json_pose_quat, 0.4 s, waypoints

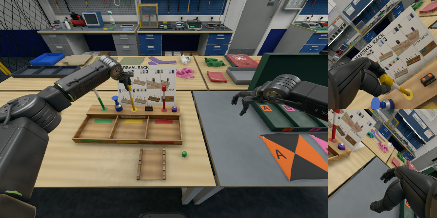R 536 -348 241, 0 0 -100, 100 1 0, 60, tips 12 3 104, 20 76 105, 5 75 105, -9 34 55, -18 32 50. L 709 202 237, 2 -4 -100, -100 -2 -2, 17, tips 13 -21 105, 20 -53 105, 5 -50 105, -8 -36 47, -18 -35 43. Base. Head 0 45. Camera 136 -1 636, 70 0 -71, 0 -100 0
{"right": {"position": [0.536, -0.348, 0.241], "rotation": [0.002, -0.703, -0.712, -0.001], "gripper": 0.060, "thumb": [0.012, 0.003, 0.104], "index": [0.020, 0.076, 0.105], "middle": [0.005, 0.075, 0.105], "ring": [-0.009, 0.034, 0.055], "little": [-0.018, 0.032, 0.050]}, "left": {"position": [0.709, 0.202, 0.237], "rotation": [0.008, 0.713, -0.701, 0.021], "gripper": 0.017, "thumb": [0.013, -0.021, 0.105], "index": [0.020, -0.053, 0.105], "middle": [0.005, -0.050, 0.105], "ring": [-0.008, -0.036, 0.047], "little": [-0.018, -0.035, 0.043]}, "base": [0.000, 0.000, 0.000], "head": [-0.001, 0.785]}

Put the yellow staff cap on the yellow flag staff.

{"right": {"position": [0.535, -0.348, 0.240], "thumb": [0.013, 0.003, 0.104], "middle": [0.005, 0.076, 0.105]}, "left": {"position": [0.708, 0.202, 0.234], "thumb": [0.012, -0.020, 0.104], "index": [0.020, -0.054, 0.105], "middle": [0.005, -0.051, 0.105], "ring": [-0.009, -0.036, 0.047]}}
